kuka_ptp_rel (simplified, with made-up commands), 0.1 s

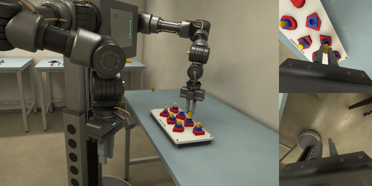R joints 83 78 -102 122 -75 -11 135, 345 -477 1006, 0 0 -100, -4 -100 0, 20. L joints 87 9 -114 95 -65 -4 80, 480 83 960, -1 0 -100, 100 -9 -1, 16. Torso joints 889. Base. Camera 614 -898 1357, -37 88 -31, 91 40 4

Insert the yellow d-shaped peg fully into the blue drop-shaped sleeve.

L: PTP_REL {A1 -0.19, A2 0.13, A3 -0.09, A4 -0.13, A5 0.13, A6 -0.14, A7 -0.13}
L: GRIP(12.0)
